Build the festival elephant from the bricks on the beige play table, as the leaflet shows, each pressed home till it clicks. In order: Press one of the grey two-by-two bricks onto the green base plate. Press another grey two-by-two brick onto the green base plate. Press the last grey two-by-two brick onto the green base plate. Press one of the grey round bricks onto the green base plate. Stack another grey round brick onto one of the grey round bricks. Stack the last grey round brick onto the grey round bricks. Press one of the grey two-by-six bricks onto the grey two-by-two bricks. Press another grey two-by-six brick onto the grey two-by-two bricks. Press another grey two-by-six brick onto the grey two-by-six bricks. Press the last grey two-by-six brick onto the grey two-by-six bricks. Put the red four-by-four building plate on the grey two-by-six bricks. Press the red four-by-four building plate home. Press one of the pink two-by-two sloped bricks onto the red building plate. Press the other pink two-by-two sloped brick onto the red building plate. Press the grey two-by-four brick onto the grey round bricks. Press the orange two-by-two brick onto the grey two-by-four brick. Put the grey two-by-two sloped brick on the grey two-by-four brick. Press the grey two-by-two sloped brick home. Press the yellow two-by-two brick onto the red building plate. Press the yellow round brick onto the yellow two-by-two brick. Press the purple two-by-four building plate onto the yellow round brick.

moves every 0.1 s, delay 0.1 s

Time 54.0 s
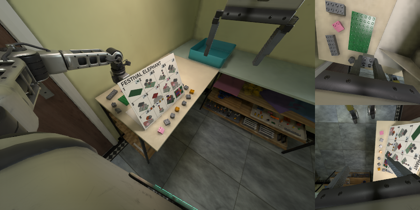C550 R546535323500600500409500542110e589510273 L447618377500600500580500440031e407542321 E525550

L497532504
L498522502
L500514501
L500507501
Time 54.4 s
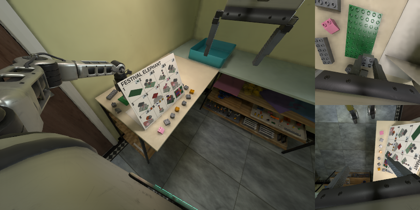C550 R546535323500600500409500542110e589510273 L446631378500600500580500440031e411546323 E525550

hold
hold
hold
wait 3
L501510500
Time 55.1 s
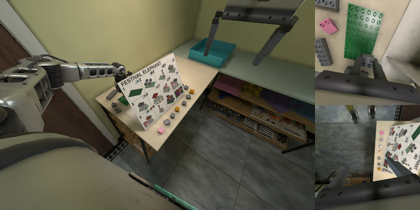C550 R546535323500600500409500542110e589510273 L446632379500600500580500440031e411547323 E525550

L501519501
L500517500
L500508500
L500503500
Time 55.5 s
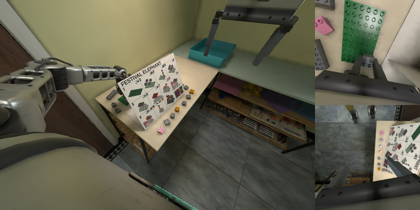C550 R546535323500600500409500542110e589510273 L446638379500600500580500440031e414550323 E525550

L501502500
hold
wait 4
L500500501
L500499501
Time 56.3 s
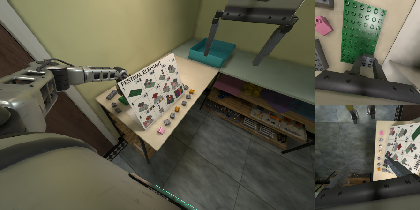C550 R546535323500600500409500542110e589510273 L446638379500600500580500440031e414550323 E525550

L500500501
L500501500
hold
L500502500
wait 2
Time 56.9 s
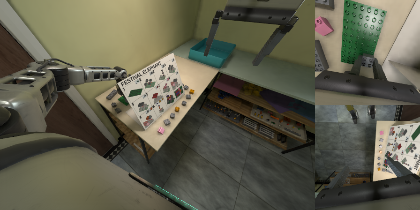C550 R546535323500600500409500542110e589510273 L446638379500600500580500440031e414550323 E525550

hold
L500500499
L499499498
L499498499
L500499500
L500501500
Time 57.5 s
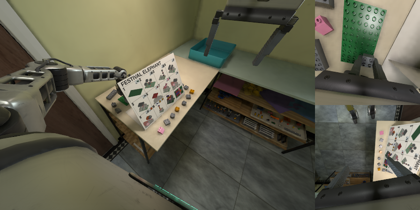C550 R546535323500600500409500542110e589510273 L446638379500600500580500440031e413550323 E525550

hold
L500501500
L500501500
hold
hold
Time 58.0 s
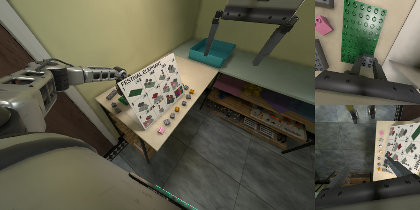C550 R546535323500600500409500542110e589510273 L446638379500600500580500440031e414550323 E525550

hold
L501499500
L501498500
L500498501
L499500501
L499501501
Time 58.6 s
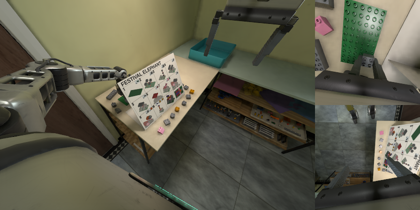C550 R546535323500600500409500542110e589510273 L446638379500600500580500440031e414550323 E525550

L500502500
L500502500
hold
hold
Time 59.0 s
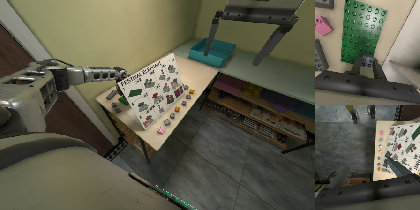C550 R546535323500600500409500542110e589510273 L446638379500600500580500440031e414550323 E525550

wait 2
L500506501
L499509501
L499509500
hold
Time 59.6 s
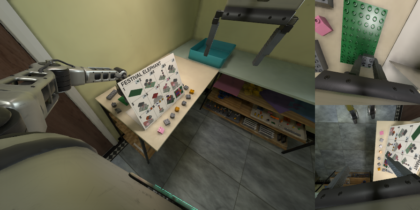C550 R546535323500600500409500542110e589510274 L445639379500600500580500440031e414551324 E525550

hold
L500504500
L500502500500500500515
L500501500500500499510
hold
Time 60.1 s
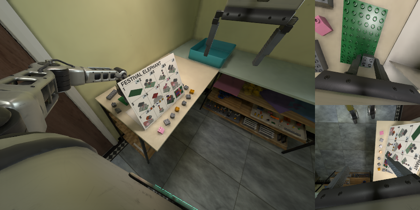C550 R546535323500600500409500542110e589510273 L446639379500600500580500440040e414551323 E525550

L500499500500500500500
L500498500
L500487500
L500473499
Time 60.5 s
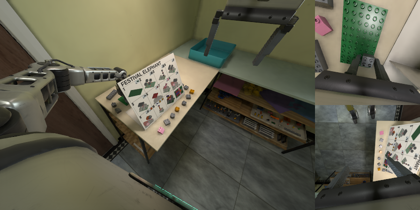C550 R546535323500600500409500542110e589510273 L446637379500600500580500440041e413550323 E525550

L502460497500501500500
L504454495500501500510
L506449495500502500500
L506446495499503500500
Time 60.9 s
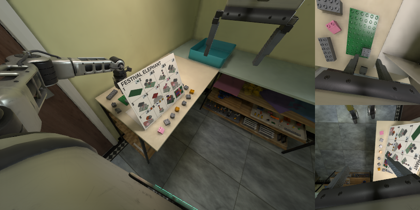C550 R546535323500600500409500542110e589510273 L447618377500600501579500438051e407542321 E525550

L506445495499504500500e492478498
L507446496499504500500
L508445496500505500500
L509445496500505500500
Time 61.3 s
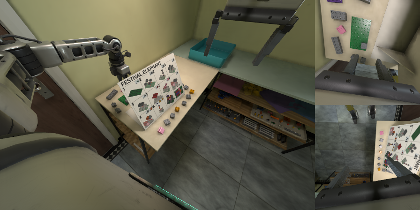C550 R546535323500600500409500542110e589510273 L450595375500600500575500434051e404533320 E525550

L511446494499505500500
L515449491499505500500
L521453487500505500500
L527458483500505500500
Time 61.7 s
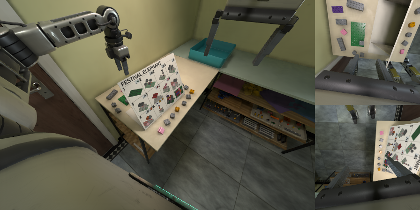C550 R546535323500600500409500542110e589510273 L456573372501600500570500428051e405528321 E525550

L533466479500505500500
L539474475499505500500
L543483472499505500500
L545492470500505500500e523492512
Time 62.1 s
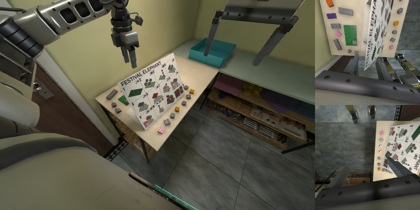C550 R546535323500600500409500542110e589510273 L472561361501600500564500423051e412524325 E525550

L546500469500504500500e525494512
L547507470500504500500e527498512
L544517472500505500500e527502511
L539525474500505500500e526508510
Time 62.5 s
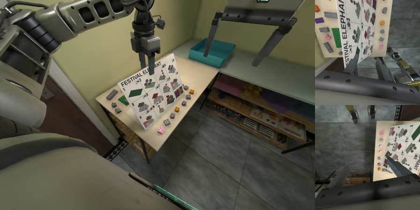C550 R546536323500600500409500542110e589510273 L491564349500600501559501419051e423523330 E525550

L533535478499505500500e522513508
L528544482499505499500
L520549487500505499500
L513550490500505499500
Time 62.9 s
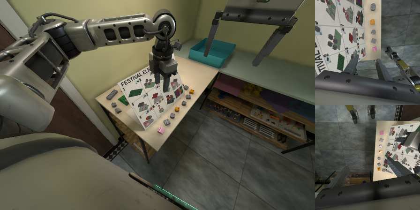C550 R546536323500600500409500542110e589510273 L503581341500600500553500415051e432530333 E525550

L509551492500505500500
L509552493500505500500
L509554495500504500500
L509554496501504499500
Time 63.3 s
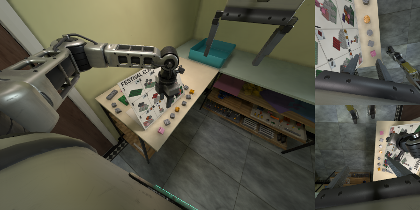C550 R546536323500600500409500542110e589510273 L507604338500600500547500412051e436540333 E525550

L508550496501503499500
L507545496
L506538497500501500500
L504530498
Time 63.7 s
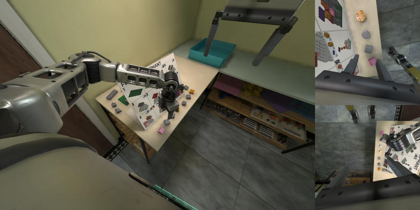C550 R546536323500600500409500542110e589510273 L511623336500600500544500410051e441550332 E525550

L502521498
L500513499
L500506500
hold
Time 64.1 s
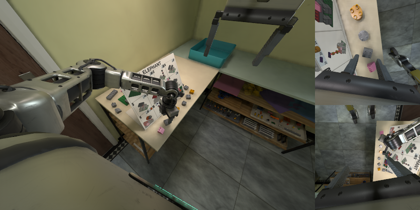C550 R546536323500600500409500542110e589510273 L511630336500600500544500410051e442553331 E525550

hold
hold
L501510501
L503521502
L502525501
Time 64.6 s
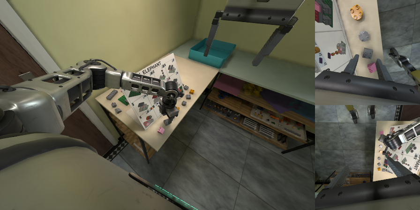C550 R546536323500600500409500542110e589510273 L511633336500600500544500410051e444555330 E525550

L501522500
L500515500
L500508501e503500500
L500503501
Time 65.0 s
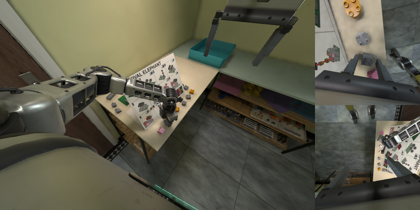C550 R546536323500600500409500542110e589510273 L512641336500600500544500410051e446558329 E525550

hold
hold
L500500500500500500460
L500500500500500500460
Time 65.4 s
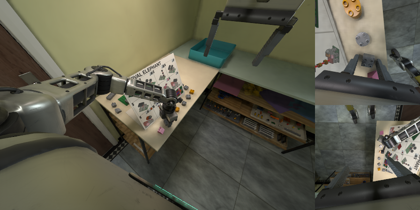C550 R546536323500600500409500542110e589510273 L512641336500600500544500410048e446558329 E525550

L500500500500500500467
hold
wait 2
L500486501
L498472501
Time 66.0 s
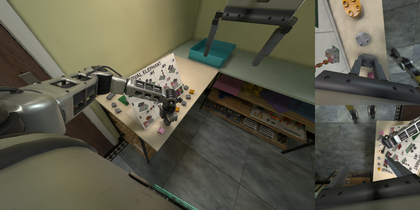C550 R546536323500600500409500542110e589510273 L512641336500600500544500410031e445557330 E525550

L491462499
L481459496
L472458496
L465460496
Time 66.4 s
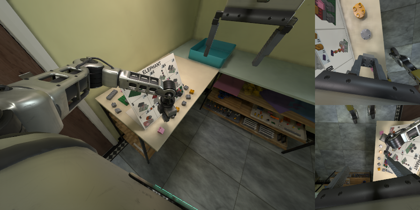C550 R546536323500600500409500542110e589510273 L506624336501600501544501410031e435548331 E525550

L463460496
L464458497
L465458496
L465459495
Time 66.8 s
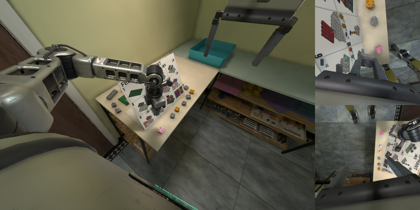C550 R546536323500600500409500542110e589510273 L491607334501600501544500410031e418539328 E525550

L464458495
L463455496
L462456496
L462458496
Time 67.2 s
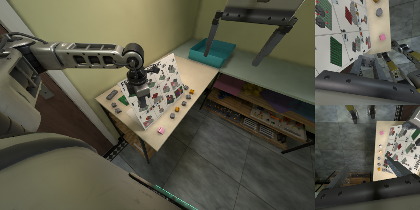C550 R546536323500600500409500542110e589510273 L476588332501600501544501410031e402531319 E525550

L463459496
L464459495
L465461495
L467464495
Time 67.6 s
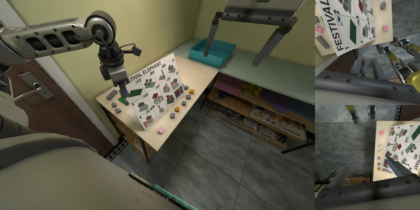C550 R546536323500600500409500542110e589510273 L460571330501600501544501410031e391527308 E525550

L473470496
L481477497
L490487499
hold
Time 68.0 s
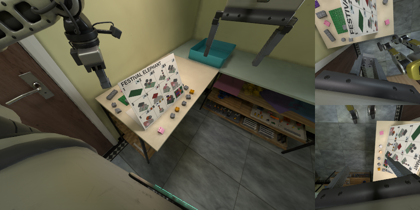C550 R546536323500600500409500542110e589510273 L450559328500600501544500410031e387527302 E525550

hold
hold
B500500499
B500500493
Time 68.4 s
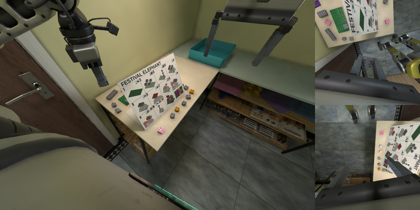C550 R546536323500600500409500542110e589510273 L450559329500600500544500410031e387527302 E525550

B500500483
B500500470
L501500500 B500500458
R501500499 L502500500 B500500447
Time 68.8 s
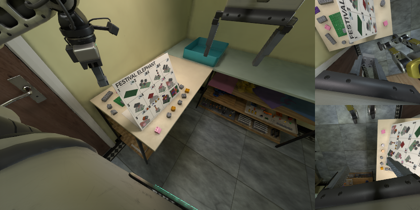C550 R546536323500600500409500542110e589510273 L450559329500600500544500410031e387527302 E525550

B500500438
R501500500 B500500431
R501500500 B500500425
B500500422
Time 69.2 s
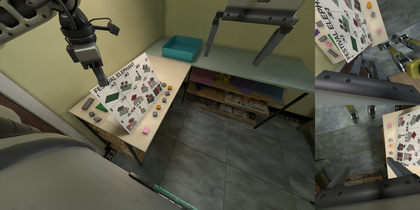C550 R546536323500600500409500542110e589510273 L450559329500600500544500410031e387527302 E525550

B500500421
B500500423
B500500426
B500500431
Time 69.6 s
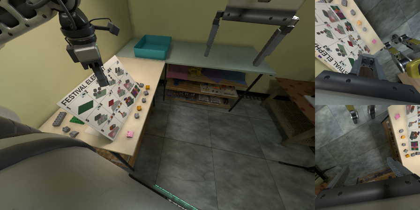C550 R546536323500600500409500542110e589510273 L450559329500600500544500410031e387527302 E525550

B500500439
B500500448
B500500458
B500500470
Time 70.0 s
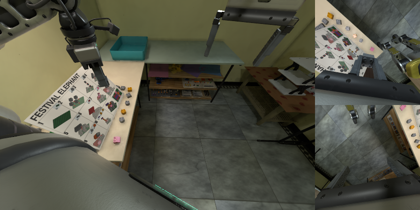C550 R546536323500600500409500542110e589510273 L450559329500600500544500410031e387527302 E525550

R499500500 L499500500 B500500483
R498500501 L498500500
hold
hold
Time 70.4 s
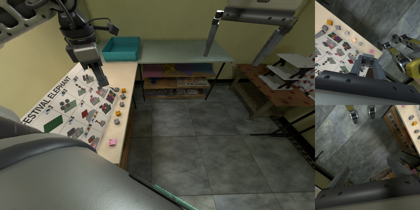C550 R546536323500600500409500542110e589510273 L450559329500600500544500410031e387527302 E525550

hold
hold
L487501500
L473501500500498500500
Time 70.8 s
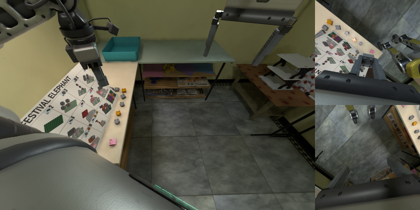C550 R546536323500600500409500542110e588510273 L448559329500600500544500410031e385527300 E525550

L459501498500495500500
L450500497500492500500
L444500497500489500500
L442501498500486500500
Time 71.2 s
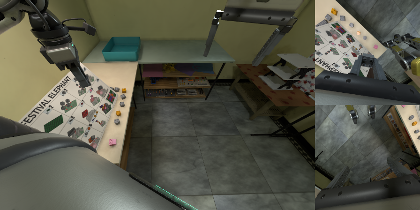C550 R546536323500600500409500542110e589510273 L428559328501600500553500415031e377529283 E525550

Re500500500 L443502499500484501500e490497456
L444502500500484501500e494487459
L445500500500484501500e497480464
L446500499500485501500e500475468
